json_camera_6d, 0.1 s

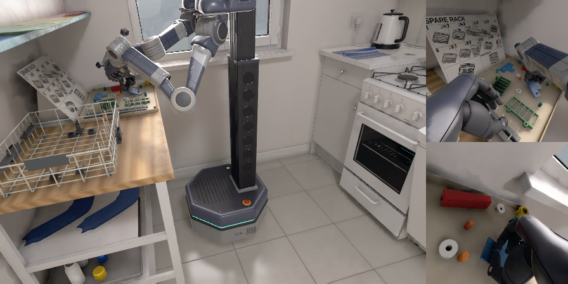R -508 -308 1554, 5 86 50, 23 -50 84, 0, tips 18 35 106, 19 53 107, 6 44 69, -10 40 61, -21 40 55. L -399 -309 1174, 23 26 94, 96 9 -26, 21, tips 15 -29 124, 21 -65 125, 4 -65 125, -12 -65 122, -27 -67 109. Base. Camera 1328, -6 -86 -50
{"right": {"position": [-0.508, -0.308, 1.554], "rotation": [-0.972, -0.073, 0.223, 0.229, -0.497, 0.837], "gripper": 0.000, "thumb": [0.018, 0.035, 0.106], "index": [0.019, 0.053, 0.107], "middle": [0.006, 0.044, 0.069], "ring": [-0.010, 0.040, 0.061], "little": [-0.021, 0.040, 0.055]}, "left": {"position": [-0.399, -0.309, 1.174], "rotation": [0.156, -0.960, 0.231, 0.960, 0.093, -0.264], "gripper": 0.021, "thumb": [0.015, -0.029, 0.124], "index": [0.021, -0.065, 0.125], "middle": [0.004, -0.065, 0.125], "ring": [-0.012, -0.065, 0.122], "little": [-0.027, -0.067, 0.109]}, "base": [0.000, 0.000, 0.000]}

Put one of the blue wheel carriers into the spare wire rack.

{"right": {"position": [-0.507, -0.313, 1.550], "rotation": [-0.972, -0.072, 0.223, 0.229, -0.498, 0.837], "gripper": 0.000, "thumb": [0.018, 0.038, 0.104], "index": [0.020, 0.048, 0.104], "middle": [0.006, 0.044, 0.066], "ring": [-0.010, 0.040, 0.058], "little": [-0.021, 0.040, 0.053]}, "left": {"position": [-0.399, -0.309, 1.174], "rotation": [0.157, -0.960, 0.231, 0.960, 0.093, -0.264], "gripper": 0.021, "thumb": [0.015, -0.029, 0.124], "index": [0.021, -0.064, 0.125], "middle": [0.004, -0.065, 0.125], "ring": [-0.012, -0.065, 0.122], "little": [-0.027, -0.068, 0.109]}, "base": [0.000, 0.000, 0.000]}
